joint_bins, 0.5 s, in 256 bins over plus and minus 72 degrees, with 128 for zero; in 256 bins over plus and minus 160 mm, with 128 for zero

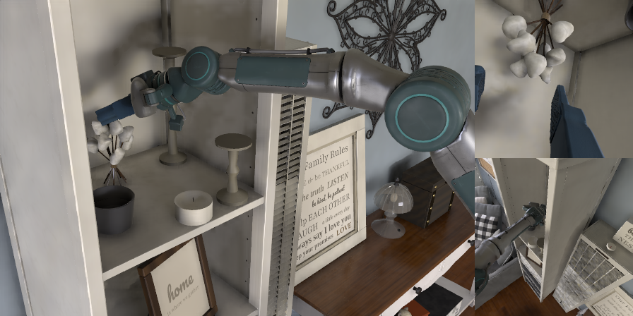R joints 27 36 61 27 24 -27, 825 -354 1584, 85 -23 -47, 29 95 7, 86. Torso joints 480. Camera 536 571 1960, 2 -90 -44, -100 -4 3

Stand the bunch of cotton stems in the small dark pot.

128 137 118 127 128 129 244 128
